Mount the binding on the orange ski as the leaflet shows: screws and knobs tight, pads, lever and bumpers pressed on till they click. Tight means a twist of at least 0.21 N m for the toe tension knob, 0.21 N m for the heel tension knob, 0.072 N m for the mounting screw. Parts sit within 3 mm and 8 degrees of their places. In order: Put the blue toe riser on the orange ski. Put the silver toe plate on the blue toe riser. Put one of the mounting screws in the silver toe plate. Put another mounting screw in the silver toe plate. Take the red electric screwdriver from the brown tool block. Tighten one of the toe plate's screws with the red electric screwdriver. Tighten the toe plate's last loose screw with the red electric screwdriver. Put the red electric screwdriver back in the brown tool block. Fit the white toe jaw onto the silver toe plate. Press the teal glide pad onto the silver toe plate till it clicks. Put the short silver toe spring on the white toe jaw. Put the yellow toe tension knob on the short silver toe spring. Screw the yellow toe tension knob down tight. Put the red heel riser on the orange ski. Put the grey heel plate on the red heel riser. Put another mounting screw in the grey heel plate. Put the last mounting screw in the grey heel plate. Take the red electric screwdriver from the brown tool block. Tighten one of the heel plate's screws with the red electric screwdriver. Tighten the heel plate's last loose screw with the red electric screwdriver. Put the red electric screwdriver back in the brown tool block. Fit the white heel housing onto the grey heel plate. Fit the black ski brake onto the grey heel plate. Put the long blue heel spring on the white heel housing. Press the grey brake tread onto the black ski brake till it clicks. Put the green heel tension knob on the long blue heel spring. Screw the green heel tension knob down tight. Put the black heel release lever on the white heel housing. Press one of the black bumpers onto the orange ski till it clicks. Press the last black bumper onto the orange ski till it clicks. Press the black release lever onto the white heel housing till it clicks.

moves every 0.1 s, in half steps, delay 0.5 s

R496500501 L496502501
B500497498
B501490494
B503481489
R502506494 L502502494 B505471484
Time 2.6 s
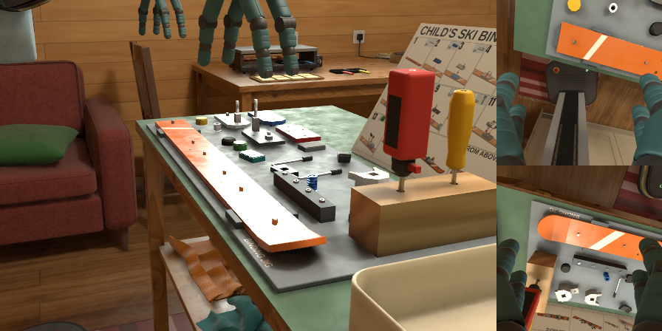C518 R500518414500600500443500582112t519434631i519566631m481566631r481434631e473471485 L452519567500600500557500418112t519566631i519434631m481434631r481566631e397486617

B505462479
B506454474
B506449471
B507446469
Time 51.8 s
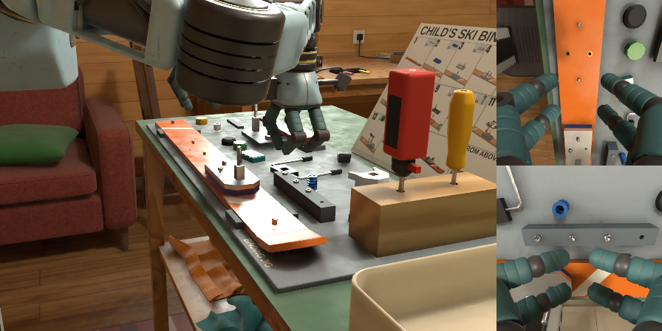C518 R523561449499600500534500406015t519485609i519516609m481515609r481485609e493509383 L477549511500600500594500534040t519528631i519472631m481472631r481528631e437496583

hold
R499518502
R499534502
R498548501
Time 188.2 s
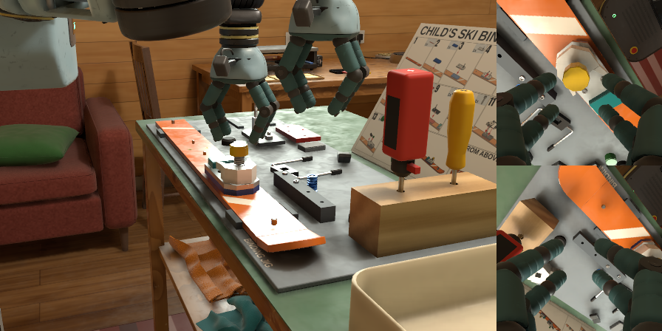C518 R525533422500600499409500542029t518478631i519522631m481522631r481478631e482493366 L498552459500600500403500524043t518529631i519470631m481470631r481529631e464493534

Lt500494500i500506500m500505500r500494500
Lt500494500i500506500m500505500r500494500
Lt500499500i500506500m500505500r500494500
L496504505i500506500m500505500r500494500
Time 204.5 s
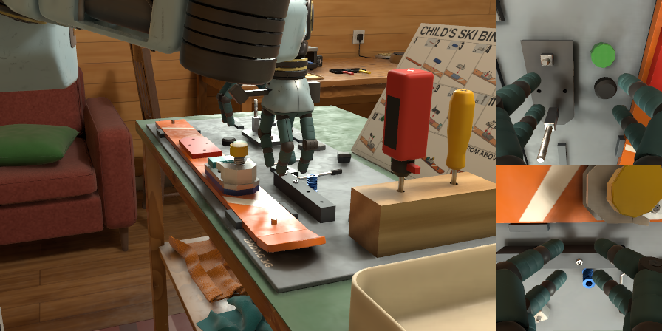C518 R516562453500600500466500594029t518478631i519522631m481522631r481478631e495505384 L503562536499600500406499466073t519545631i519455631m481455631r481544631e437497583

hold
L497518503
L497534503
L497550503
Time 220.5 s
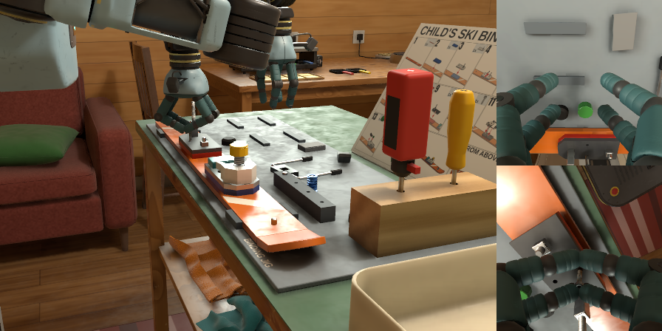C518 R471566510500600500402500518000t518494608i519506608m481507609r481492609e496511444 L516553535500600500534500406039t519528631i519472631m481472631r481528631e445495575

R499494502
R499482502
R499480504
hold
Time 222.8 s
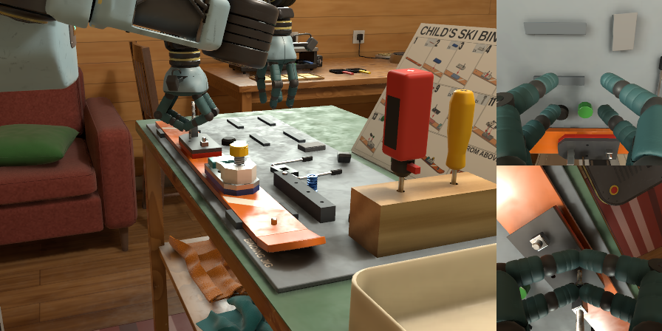C518 R471566511500600500402500518000t518494608i519506608m481507609r481492609e495511446 L516553535500600500534500406039t519528631i519472631m481472631r481528631e445495575

R499484504
R499482504
R499486504
hold
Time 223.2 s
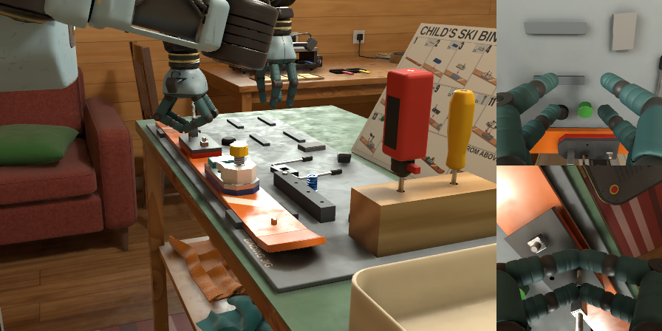C518 R470566511500600501402500518000t518494608i519506608m481507608r481492608e495511445 L516553535500600500534500406039t519528631i519472631m481472631r481528631e445495575

hold
hold
hold
R499502496
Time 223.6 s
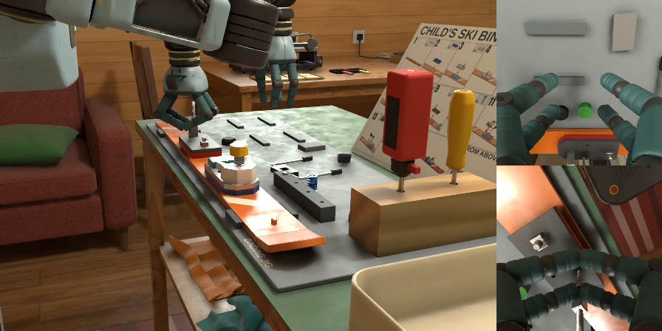C518 R471564511500600500402500518000t518494608i519506608m481507609r481492609e496510446 L516553535500600500534500406039t519528631i519472631m481472631r481528631e445495575

R497502489
R497506489
R498510493
R498514499
R499514502
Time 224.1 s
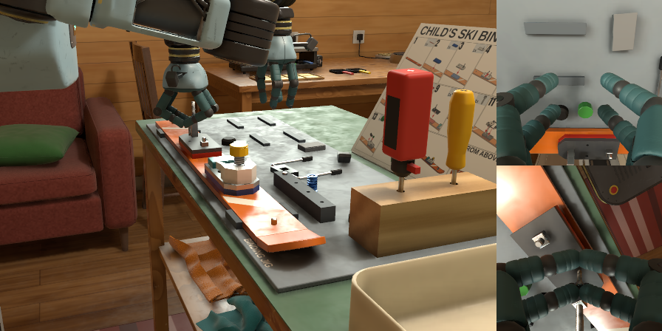C518 R470564511500600500402500518000t518494608i519506608m481507609r481492609e496510445 L516553535500600500534500406039t519528631i519472631m481472631r481528631e445495575

R499516504
R499516504
R499514504
hold
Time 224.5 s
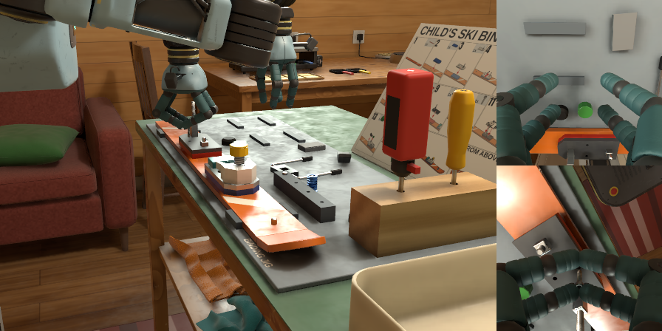C518 R470564509500600500402500518000t518494608i519506608m481507609r481492609e496510444 L516553535500600500534500406039t519528631i519472631m481472631r481528631e445495575

hold
hold
R499494504
R499482504
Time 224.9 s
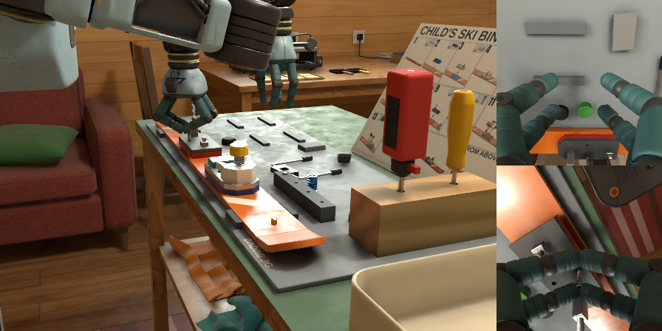C518 R470566509500600500402500518000t518494608i519506608m481507609r481492609e496511444 L516553535500600500534500406039t519528631i519472631m481472631r481528631e445495575

R499480504
hold
hold
hold
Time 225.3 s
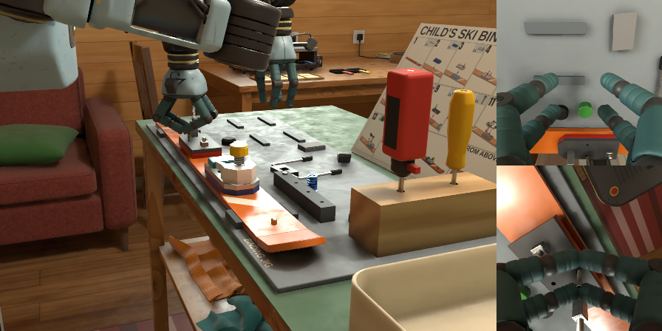C518 R470566509500600500402500518000t518494608i519506608m481507608r481492609e496511444 L516553535500600500534500406039t519528631i519472631m481472631r481528631e445495575

hold
hold
R504502507
R507504512
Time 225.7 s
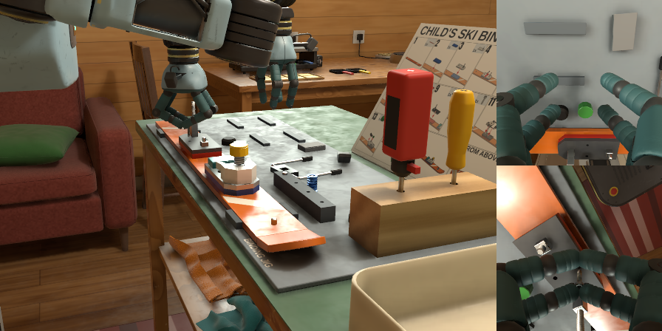C518 R470564509500600500402500518000t518494608i519506608m481507609r481492609e496510444 L516553535500600500534500406039t519528631i519472631m481472631r481528631e445495575

R507508512
R503512509
R500514506
R499516504
R497516503
R497516503
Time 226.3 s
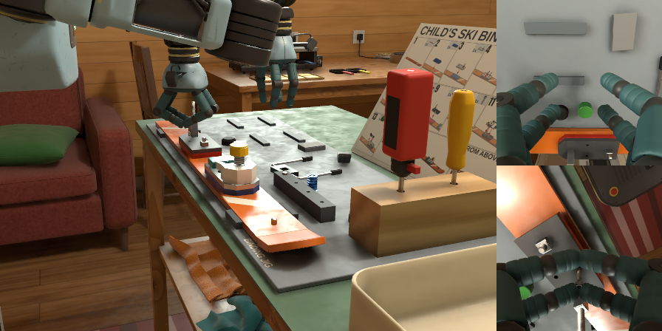C518 R471563510500600500402500518000t518494608i519506608m481507609r481492609e496510444 L516553535500600500534500406039t519528631i519472631m481472631r481528631e445495575

R499514504
hold
R499508502
hold
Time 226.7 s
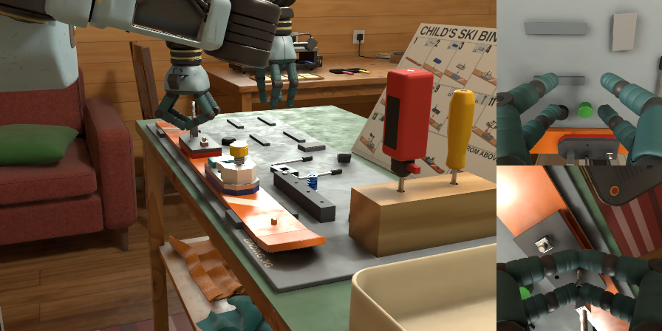C518 R471565510500600500402500518000t518494608i519506608m481507609r481492609e496510444 L516553535500600500534500406039t519528631i519472631m481472631r481528631e445495575

hold
hold
R499494504
R499482504
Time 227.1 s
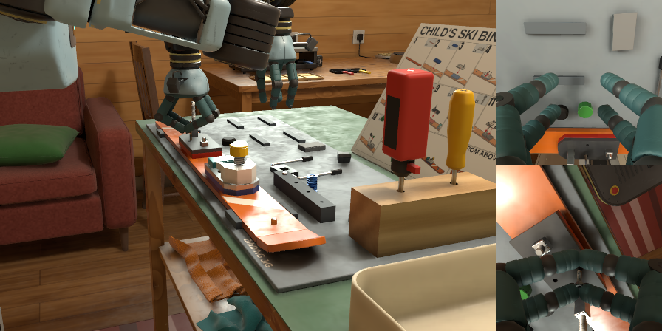C518 R471566510500600500402500518000t518494608i519506608m481507609r481492609e496511444 L516553535500600500534500406039t519528631i519472631m481472631r481528631e445495575

R499480504
hold
hold
hold
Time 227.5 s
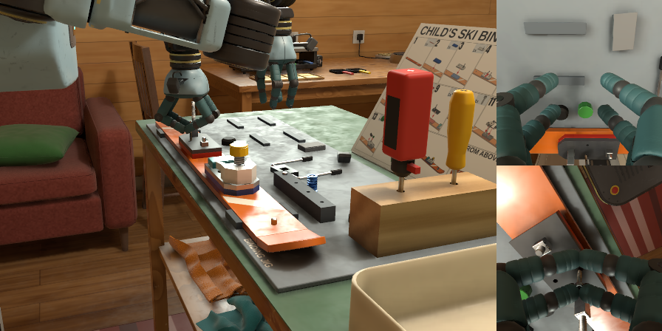C518 R471566510500600501402500518000t518494608i519506608m481507608r481492609e496511444 L516553535500600500534500406039t519528631i519472631m481472631r481528631e445495575

hold
hold
R498502506
R496504505
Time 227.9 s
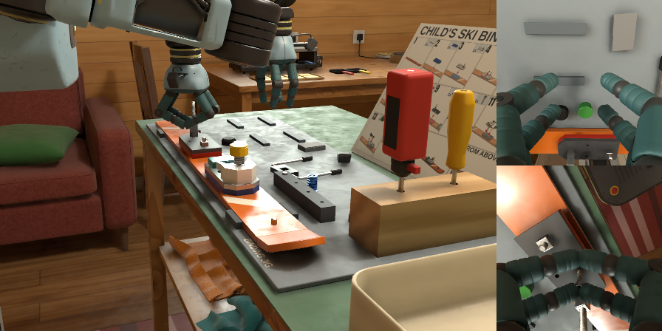C518 R471564510500600500402500518000t518494608i519506608m481507609r481492609e496510444 L516553535500600500534500406039t519528631i519472631m481472631r481528631e445495575

R496508505
R496512505
R498514506
R499516504
R499516504
R497516503
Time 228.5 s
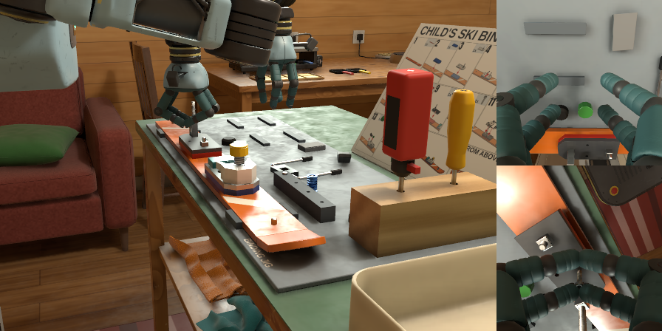C518 R471563510500600500402500518000t518494608i519506608m481507609r481492609e496510445 L516553535500600500534500406039t519528631i519472631m481472631r481528631e445495575

R497512503
hold
R499508504
hold
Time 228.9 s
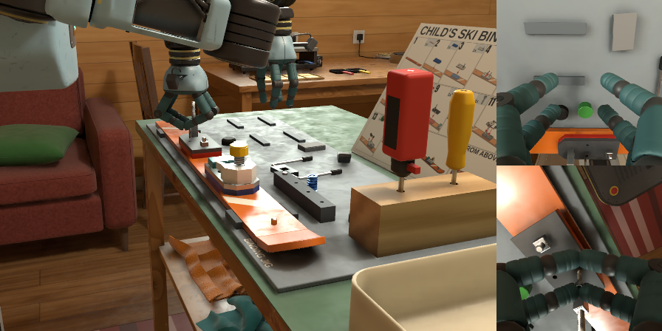C518 R471565510500600500402500518000t518494608i519506608m481507609r481492609e496511445 L516553535500600500534500406039t519528631i519472631m481472631r481528631e445495575

hold
R499494502
R499482502
R499480504
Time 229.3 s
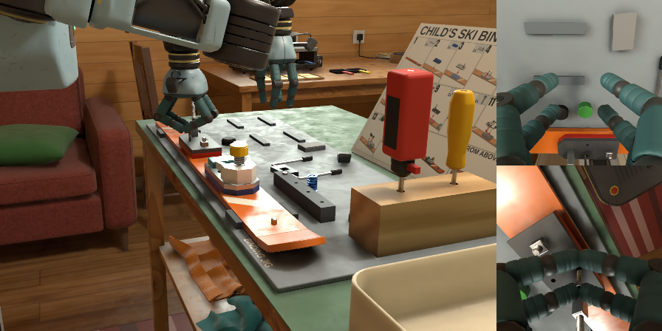C518 R470566510500600500402500518000t518494608i519506608m481507609r481492609e496511445 L516553535500600500534500406039t519528631i519472631m481472631r481528631e445495575

hold
hold
R499500504
hold
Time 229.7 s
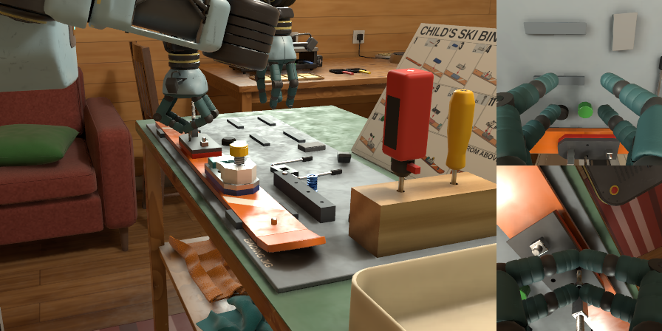C518 R470566510500600500402500518000t518494608i519506608m481507609r481492609e496511444 L516553535500600500534500406039t519528631i519472631m481472631r481528631e445495575

hold
hold
R499504502
R500504500
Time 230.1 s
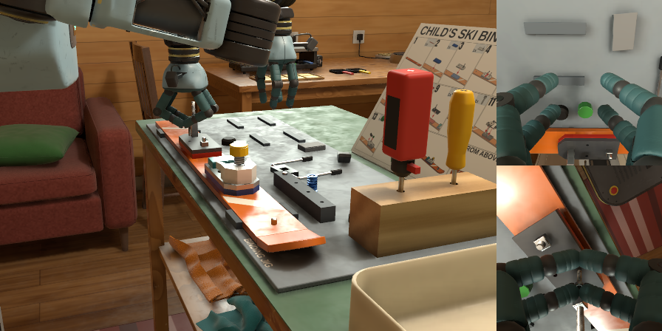C518 R470563510500600500402500518000t518494608i519506608m481507609r481492609e496510445 L516553535500600500534500406039t519528631i519472631m481472631r481528631e445495575

R502508499
R502512501
R499514502
R499514504
R497516503
R497516503
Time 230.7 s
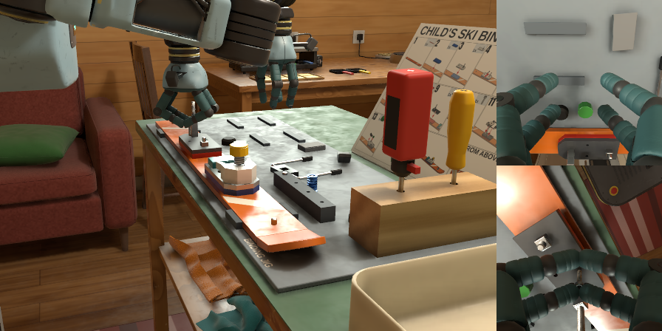C518 R471563510500600500402500518000t518494608i519506608m481507609r481492609e496510445 L516553535500600500534500406039t519528631i519472631m481472631r481528631e445495575

hold
R499508504
hold
hold
